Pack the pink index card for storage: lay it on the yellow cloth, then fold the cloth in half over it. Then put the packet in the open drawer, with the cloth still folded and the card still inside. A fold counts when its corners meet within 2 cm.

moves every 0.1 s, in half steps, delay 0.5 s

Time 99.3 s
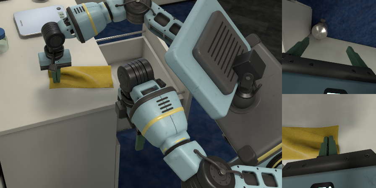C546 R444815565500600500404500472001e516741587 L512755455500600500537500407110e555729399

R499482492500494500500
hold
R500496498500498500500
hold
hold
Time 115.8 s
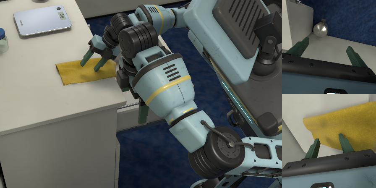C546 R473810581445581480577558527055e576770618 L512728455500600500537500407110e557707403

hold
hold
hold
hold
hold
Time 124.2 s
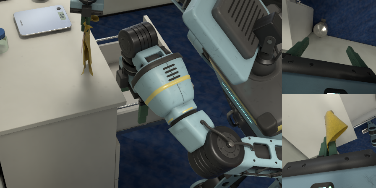C546 R470763579492600499600508501003e542726612 L512728455500600500537500407110e557707403

hold
hold
hold
hold
hold
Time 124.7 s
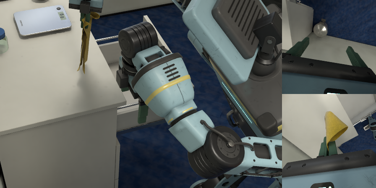C546 R470761579493600500600507494003e541724611 L512728455500600500537500407110e557707403

hold
hold
hold
hold
hold
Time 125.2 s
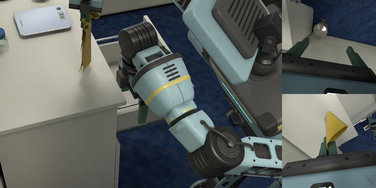C546 R470761579493600500600507494003e541724611 L512728455500600500537500407110e557707403

hold
hold
hold
hold
hold
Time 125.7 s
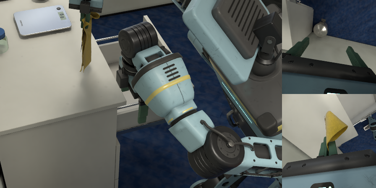C546 R470761579493600500600507494003e541724611 L512728455500600500537500407110e557707403

R481500492500492502500
R460502483500482504500
R437502472499472508500
R422504462499464510500
R414504459499460512500
R418508462499460512500e452484452
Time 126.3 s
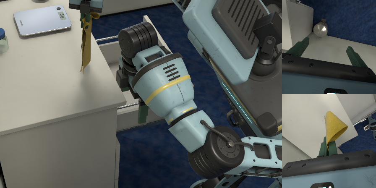C546 R469761579493600500600507495003e540723610 L512728455500600500537500407110e557707403

R443518475498470514500
R473532489496482516500
R506540503493490521500
R529542514491496523500
R542542517489500527500
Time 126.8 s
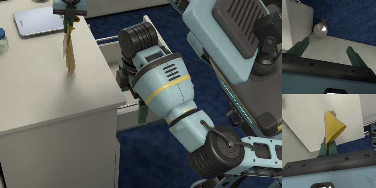C546 R451762570487599496596514525003e528715599 L512728455500600500537500407110e557707403

R546542518488500529500
R548542518488500529500
R546544518488500529500
R546546518488500529500
R544546518489498527500
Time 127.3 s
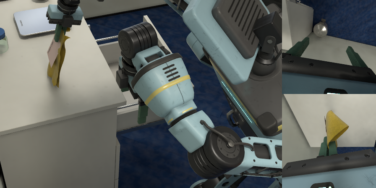C546 R448770569473596490589529535003e533722605 L511728455500600500537500407110e557707403

R544546518488498529500e599578514
R544546520488500529500e602574505
R546544520488500529500
R546544518488500529500
R546544518488500529500
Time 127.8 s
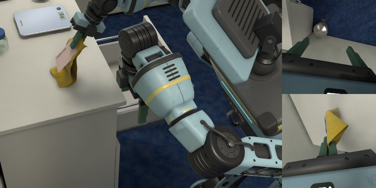C546 R462783574446582479576558530003e562750621 L512728455500600500537500407110e557707403

R544542518489500527500
R544540518491500525500
R544538518491500523500
R544534516491498521500
R542532515492498519500
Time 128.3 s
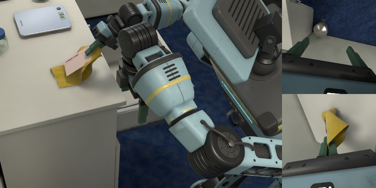C546 R473794578429564472560577524003e584765620 L512728455500600500537500407110e557707403

R540528517492500519500
R536522517494502517500
R529516512496500514500
R519510506497498510500
R510504503
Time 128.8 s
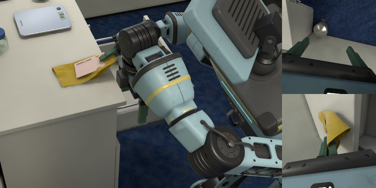C546 R486804583416542466539591515003e609774612 L512728455500600500537500407110e557707403

hold
R500500500
hold
R500502500500500500514
R498506500500500500513
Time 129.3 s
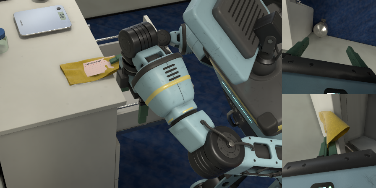C546 R494809587411530465528595511003e618784602 L512728455500600500537500407110e557707403

R498512498500500500522
R498516498
R496518500502500496529e495496507
R496520500e492490513
R496520500502500496523e493492511
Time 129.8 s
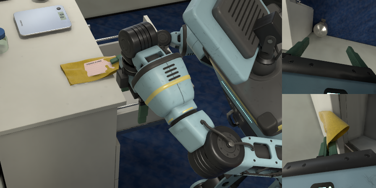C546 R494809587411529464527596511016e619785601 L512728455500600500537500407110e557707403

R494520497500500496500e489496509
R492520497501502494526e487496508
R492520497503502494500e489496509
R496518498502500496500e491498507
R511510505
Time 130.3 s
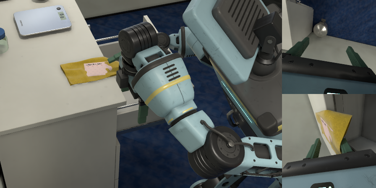C546 R493814586412531465529595512057e617785602 L512728455500600500537500407110e557707403

R529500512500500498500
R544490516503500494500
R550480520503500490500
R542458517506500481500
R527440509510500471500e505390559
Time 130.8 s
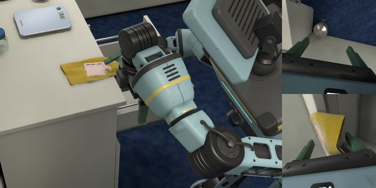C546 R492819586413535466533593513090e616785603 L511728455500600500537500407110e557707403

R508438499508502467500e484420546
R498448500502510464500e472454533
R488454501497518459500e454478531
R476458499492530453500e423490535
R468460496489538446500e394476543
